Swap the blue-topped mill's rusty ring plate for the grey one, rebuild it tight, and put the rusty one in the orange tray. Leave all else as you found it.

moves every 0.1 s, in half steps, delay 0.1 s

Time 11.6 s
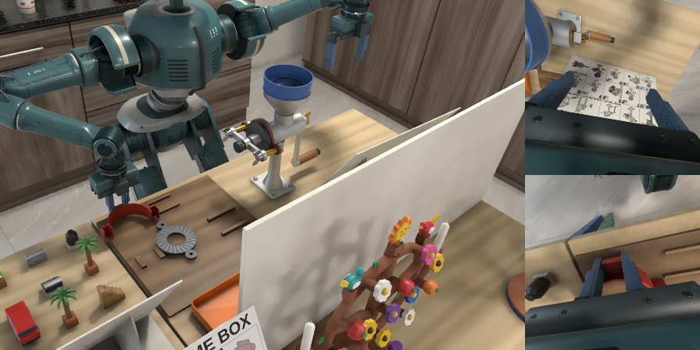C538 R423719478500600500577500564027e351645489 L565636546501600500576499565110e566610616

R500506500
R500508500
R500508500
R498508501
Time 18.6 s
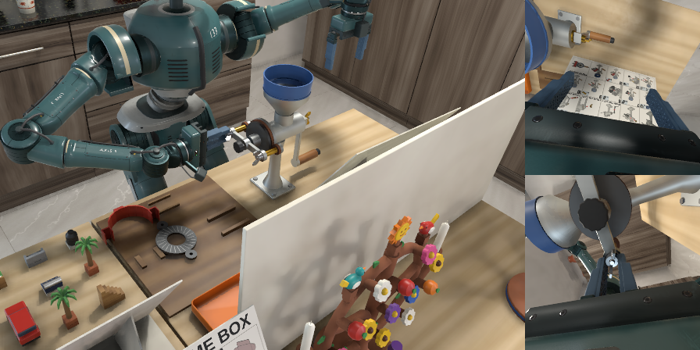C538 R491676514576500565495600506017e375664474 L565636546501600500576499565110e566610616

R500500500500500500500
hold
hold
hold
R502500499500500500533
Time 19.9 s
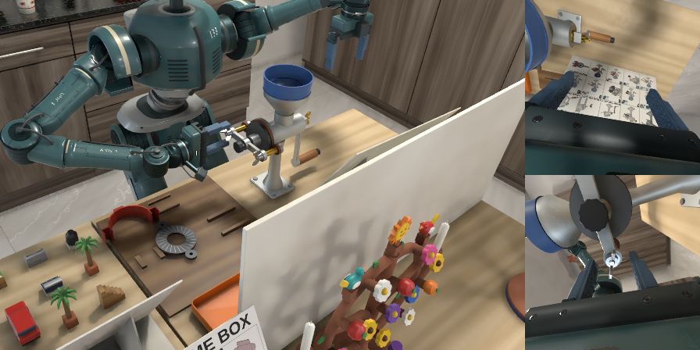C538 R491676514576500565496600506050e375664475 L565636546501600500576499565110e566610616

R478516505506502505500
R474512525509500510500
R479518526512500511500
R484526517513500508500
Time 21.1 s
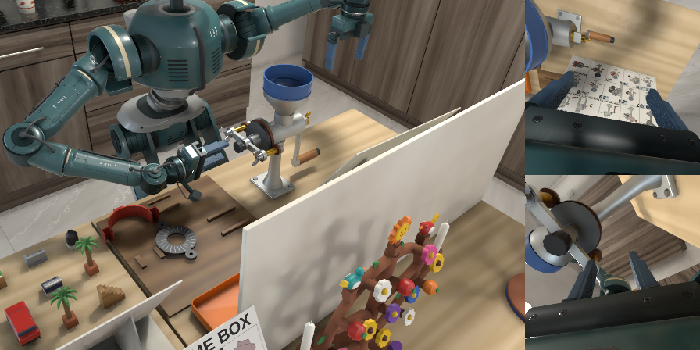C538 R490688510577500564477593528050e375667475 L565636546501600500576499565110e566610616

R499464503512502511500
R488464514512500511500
R479468526514500510500
R474478531513500508500
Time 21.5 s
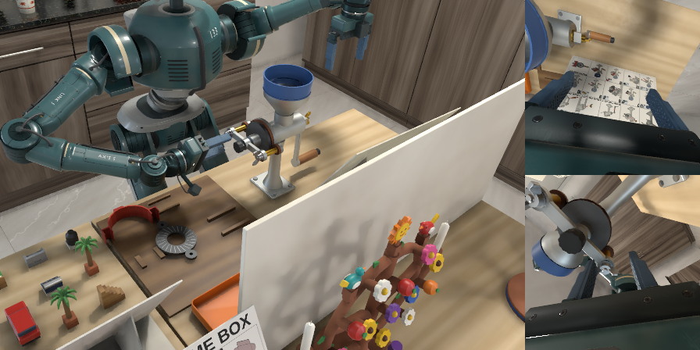C538 R490681511577501563470588536050e374663475 L565636546501600500576499565110e566610616

R473488534513498507500
R474504531511498509500
R480518523512500511500
R488528514512500511500
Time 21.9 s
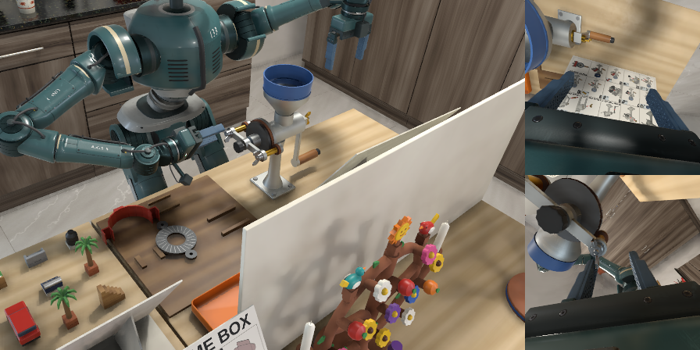C538 R485678517577500563464582544050e369661477 L565636546501600500576499565110e566610616

R499534503511498509500
R508536491511498509500
R517530480512500511500
R521520474512502511500
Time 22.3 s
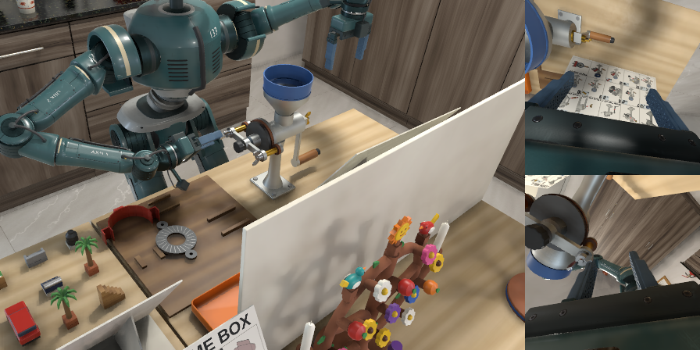C538 R484685518577500564458575551050e370663477 L565636546501600500576499565110e566610616

R523504472512500511500
R520490477512500511500
R514476483512502511500
R508464491514502510500
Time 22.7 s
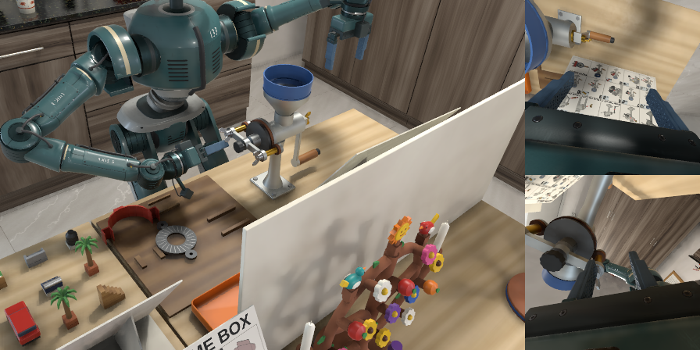C538 R488686513577500564452566558050e374664475 L565636546501600500576499565110e566610616

R499458503512500511500e494472495
R488458514512500511500e487468500
R480464523511500509500
R475476529513500508500
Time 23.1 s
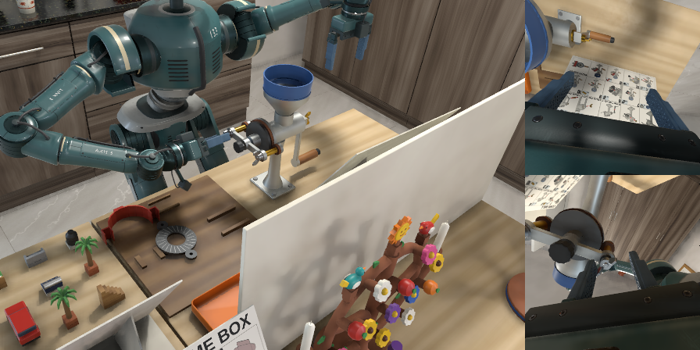C538 R488678513577501563447556564050e373659474 L565636546501600500576499565110e566610616

R477492528513500508500
R479508527512498511500
R484520522512498511500
R490530514511500509500
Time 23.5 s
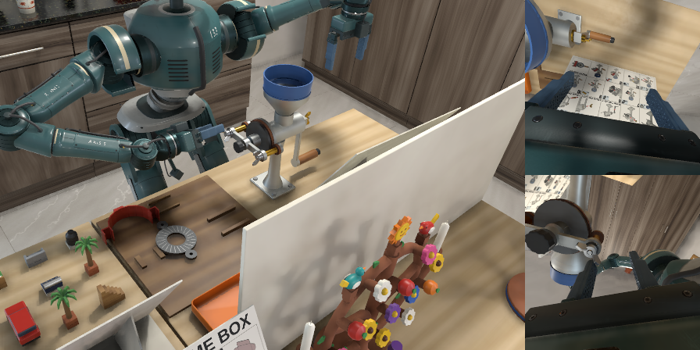C538 R483676519577500563444546569050e368656476 L565636546501600500576499565110e566610616

R500536500513500508500
R509536489514500510500
R517530480512500513500
R519516475512500511500
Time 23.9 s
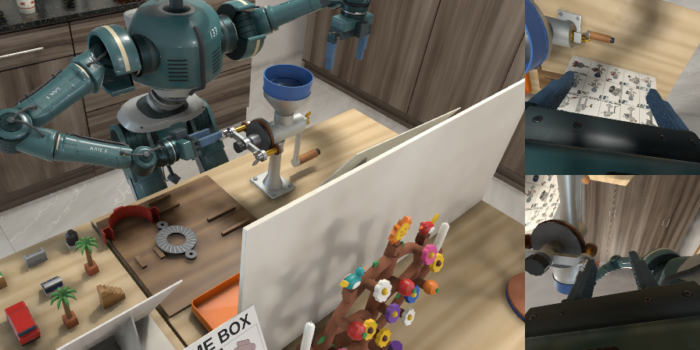C538 R483683520577499564441535573050e369659476 L565636546501600500576499565110e566610616

R521498474511500509500
R520484477512500511500
R515470481512502511500
R507460489512502511500
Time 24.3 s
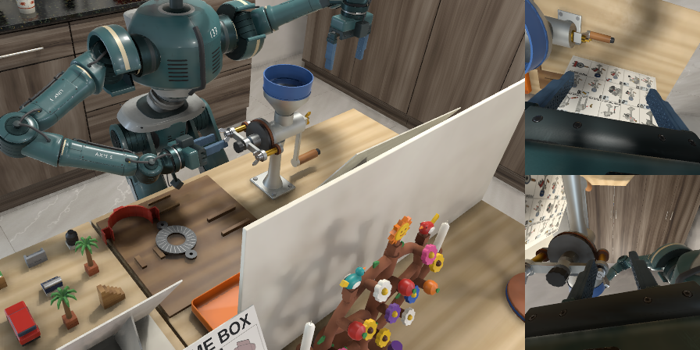C538 R487683515577499564438523575050e373659474 L565636546501600500576499565110e566610616

R498454501512500511500
R491456511511500509500
R483466520511500509500
R479480526511500509500
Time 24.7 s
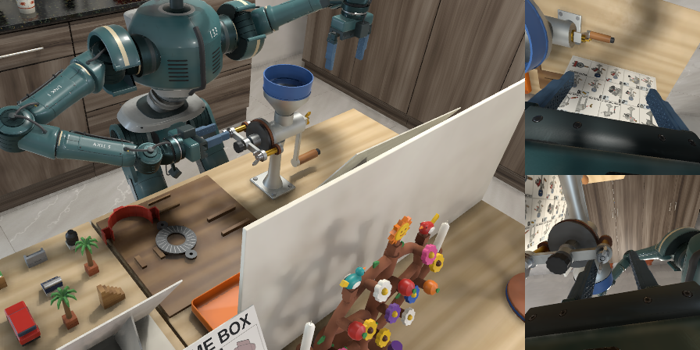C538 R487674514577500564437511577050e372655474 L565636546501600500576499565110e566610616

R479496527512500511500
R479510527513498508500
R483524520513498508500
R491534511514500510500
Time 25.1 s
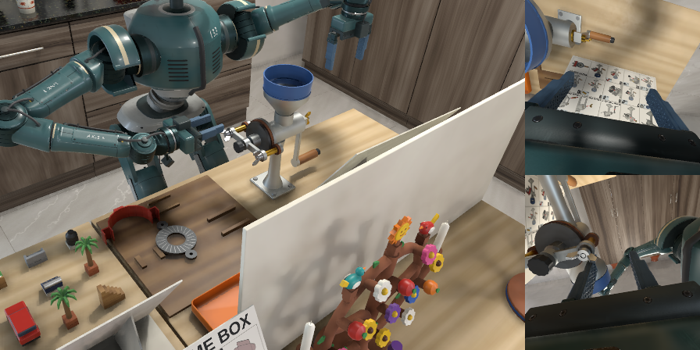C538 R483672520577500563437499577050e368654476 L565636546501600500576499565110e566610616

R500538500512500511500
R509534489512500511500
R517524480512500511500
R519512475512500511500
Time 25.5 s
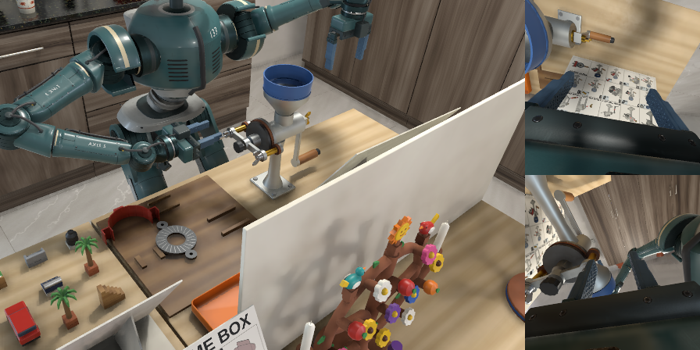C538 R482680520577500564437487576050e369656476 L565636546501600500576499565110e566610616

R521494474512500511500
R523484474510500512500
R522492476506500506500
R517502482
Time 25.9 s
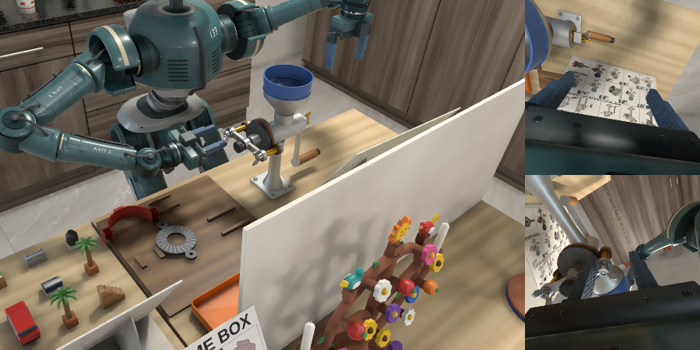C538 R487679515577500564438475574050e373656473 L565636546501600500576499565110e566610616

R513492490
R509482495
R504486499
hold
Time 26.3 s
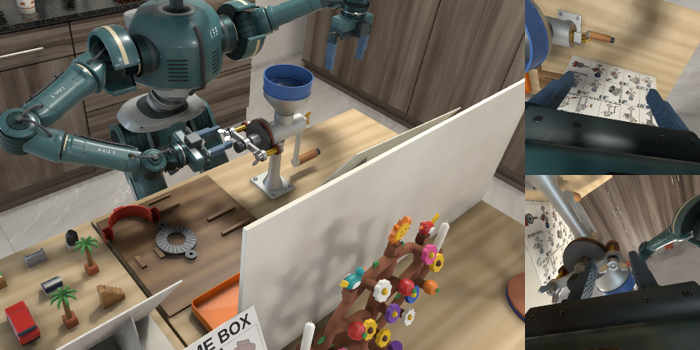C538 R490677512577500564438474574050e376656472 L565636546501600500576499565110e566610616

hold
R500500500500500500494
hold
R501500502500500500494
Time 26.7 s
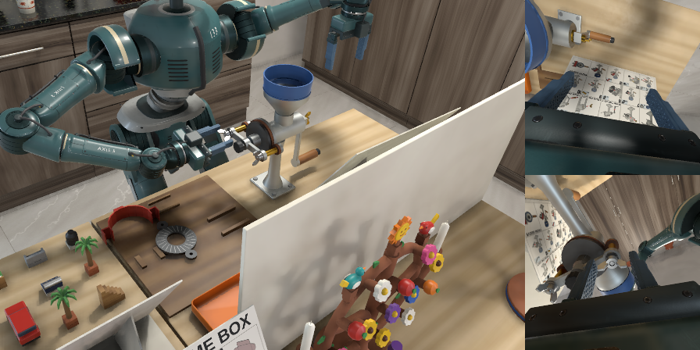C538 R490677512577500564438474574046e376656472 L565636546501600500576499565110e566610616

R501500502
R499500503500500500494
hold
hold
R501500502479500481500
